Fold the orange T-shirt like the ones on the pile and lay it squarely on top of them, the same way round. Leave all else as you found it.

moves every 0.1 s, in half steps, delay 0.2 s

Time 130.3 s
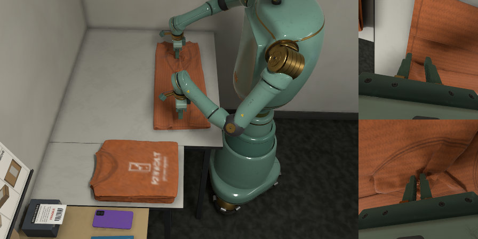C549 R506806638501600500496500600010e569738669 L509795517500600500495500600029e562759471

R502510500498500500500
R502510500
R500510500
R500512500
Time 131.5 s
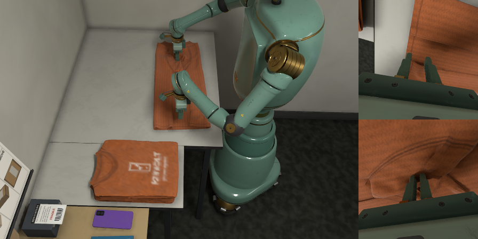C549 R507811638501600499496501600010e569740668 L509795517500600500495500600029e563759471

hold
R500474500
R501448496500500500522
R499440488500502500500
R498450480500506500500
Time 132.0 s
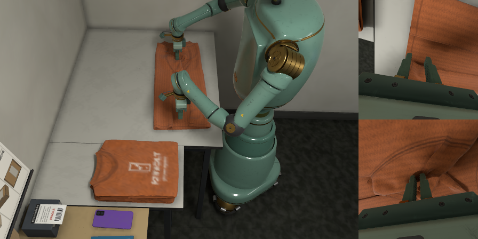C549 R507809638501600499496501600010e569739669 L509795517500600500495500600029e562759471

R493460458500516500500
R490466441500526500500
R490474433500530500500
R492484434500530498500
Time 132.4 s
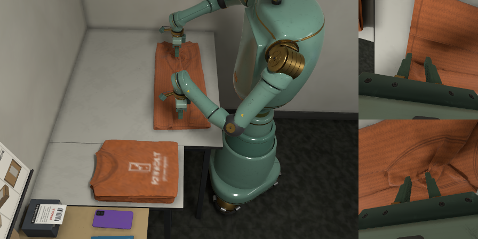C549 R506798633501600499501501600032e567735670 L509795517500600500495500600029e562759471

R494492434500528498500
R495494436500526500500
R498496441500522500500
R499496449500518500500
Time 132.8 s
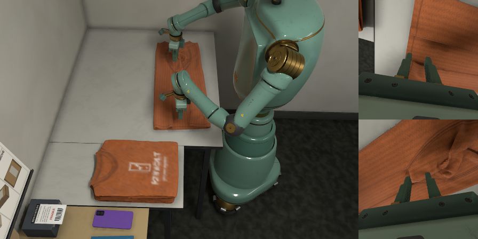C549 R504794616501600499526500597032e559738664 L509795517500600500495500600029e562759471

R500496469500512500500
R502498489
hold
hold
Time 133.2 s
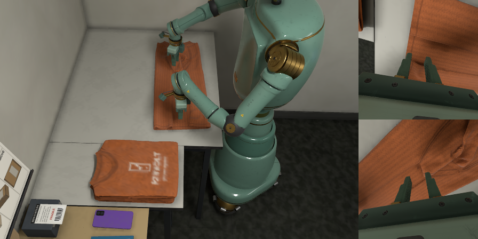C549 R504793608501600500537500593032e555740658 L508795517500600500495500600029e562759471

L520502500500500500506
L540504498500502500500
L553506497500502500496
L559508498
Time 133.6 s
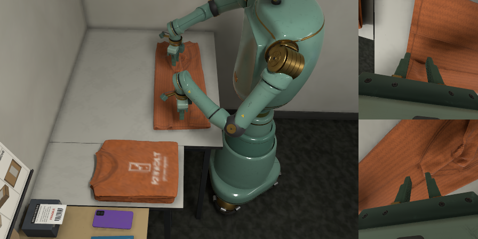C549 R504793608501600499537500593032e555740658 L511796517500600500495500600035e563759470

L561508497
L563508497e541512481
L563508497e544512485
L563508497e541510483
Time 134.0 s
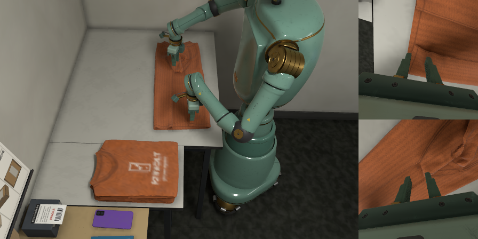C549 R504793608501600499537500593032e555740658 L524797516499600500496500600031e571762465

L557506498e536506484
L547506500
L529504500
hold
